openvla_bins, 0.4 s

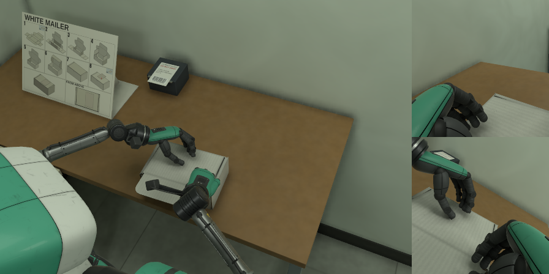R -30 151 1143, -9 48 87, 34 -81 48, 10, tips 15 34 125, 21 60 126, 4 60 125, -12 60 121, -28 62 109. L -59 60 1247, 53 72 44, -77 63 -11, 25, tips 16 -26 124, 21 -67 125, 4 -66 125, -12 -67 121, -27 -69 109. Base. Camera 1094, -6 -65 -76

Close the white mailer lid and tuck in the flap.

73 139 134 150 159 83 28 128 128 128 128 128 128 128 128 128 128 128 128 128 128 128 128 128 128 128 128 128 81 128 127 128 128 128 128 128 128 128 128 128 128 128 128 128 128 128 128
